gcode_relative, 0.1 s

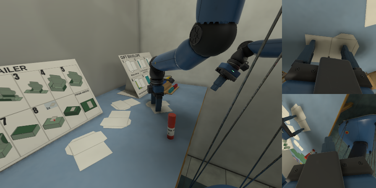R 334 -57 110, 11 54 -84, -17 -82 -55, 0. L 411 232 15, 4 0 -100, 100 -6 4, 75. Base. Camera -184 464 321, 91 -23 -35, -25 -97 -2

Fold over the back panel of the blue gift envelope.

T1 G91 G1 X0.0 Y0.0 Z0.0 A0.0 B0.0 C0.0 S1.1
T2 G91 G1 X-8.5 Y0.2 Z0.1 A0.0 B0.0 C0.0 S76.0
